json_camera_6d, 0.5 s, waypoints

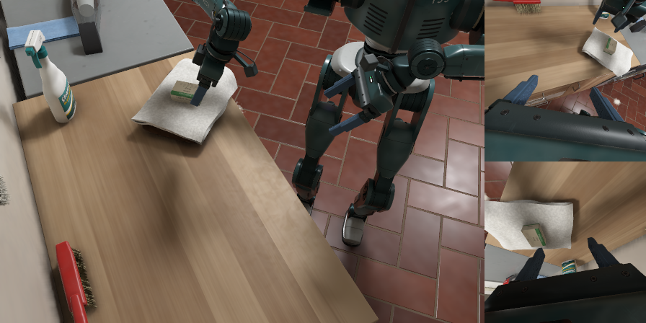R -105 -182 1054, -41 50 76, -14 79 -60, 84. L 197 -110 928, -72 40 57, 2 -80 60, 101. Camera 940, 2 -60 -80
{"right": {"position": [-0.105, -0.182, 1.054], "rotation": [0.900, 0.355, 0.254, -0.143, 0.790, -0.596], "gripper": 0.084}, "left": {"position": [0.197, -0.110, 0.928], "rotation": [-0.695, -0.440, -0.569, 0.020, -0.802, 0.596], "gripper": 0.101}}

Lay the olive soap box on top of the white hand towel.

{"done": true}
